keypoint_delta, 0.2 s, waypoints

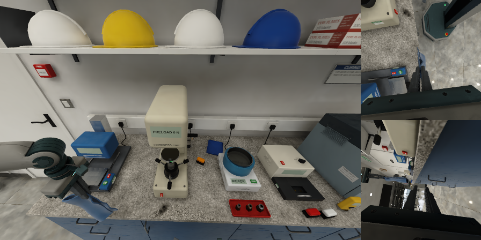R -21 827 147, -91 11 40, 10 99 -4, 25. L -390 536 237, -1 100 0, -3 0 -100, 5. Camera 1658, 0 56 83, 100 0 0

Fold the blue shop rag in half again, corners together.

R499500500 L499500489500500503500500494
